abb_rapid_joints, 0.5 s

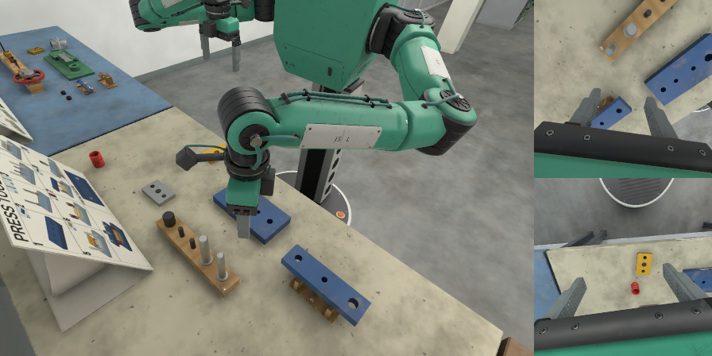R joints 80 42 -58 133 -77 114 -88, 389 -168 269, 0 0 -100, 0 100 0, 110. L joints 86 29 -75 66 81 -101 -22, 739 235 202, -1 0 -100, -84 -54 0, 63. Torso joints 686. Camera 997 453 631, -59 -41 -70, -61 79 6
T_ROB_R: MoveAbsJ [80.4,41.9,-57.5,133.2,-77.0,113.8,-88.1], vmax, fine, tool0;
T_ROB_R: g_MoveTo 110.0;
T_ROB_L: MoveAbsJ [86.1,29.5,-74.7,66.3,81.3,-101.0,-21.9], vmax, fine, tool0;
T_ROB_L: g_MoveTo 63.0;
Set_torso [686.2];

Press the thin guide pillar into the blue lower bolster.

T_ROB_L: MoveAbsJ [85.6,22.2,-76.0,52.8,79.2,-96.9,-49.2], vmax, fine, tool0;
T_ROB_L: g_MoveTo 52.0;
